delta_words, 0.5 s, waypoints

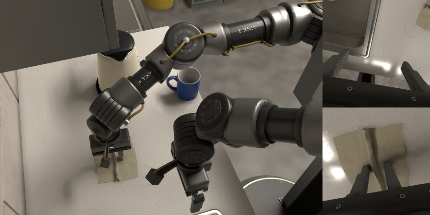R -145 939 487, 0 100 0, -98 0 -22, 31. L 59 749 320, 0 100 0, -29 0 96, 110. Camera 953, 0 81 59, 100 0 0

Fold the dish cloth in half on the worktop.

R left 1 down 3 away 3 cw 1 close 27 L left 1
